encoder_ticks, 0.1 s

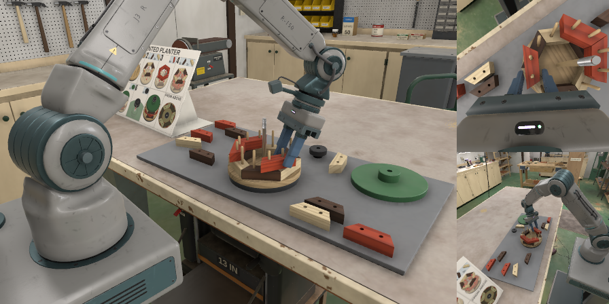R joints -12 40 -30 99 22 71 -7, 498 -57 84, -37 15 -92, 36 93 0, 38. Torso joints 598. Base. Camera -54 -531 426, 58 70 -41, 76 -65 -4
1914,2503,1707,3175,2301,2859,1970,38,598,0,0,2048

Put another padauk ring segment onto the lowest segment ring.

1913,2500,1707,3174,2299,2862,1971,38,598,0,0,2048
